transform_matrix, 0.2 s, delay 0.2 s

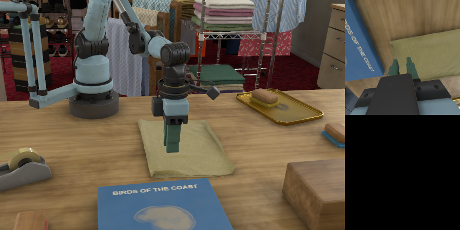R 393 -148 71, 0 0 -100, -70 71 0, 24. Camera 808 -797 495, -49 77 -41, 83 55 4
matrix: -0.710 -0.704 -0.003 0.393 -0.704 0.710 0.002 -0.148 0.000 0.003 -1.000 0.071; gripper: 0.024

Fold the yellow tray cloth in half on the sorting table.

matrix: -0.710 -0.704 -0.002 0.417 -0.704 0.710 0.002 -0.045 0.000 0.003 -1.000 0.103
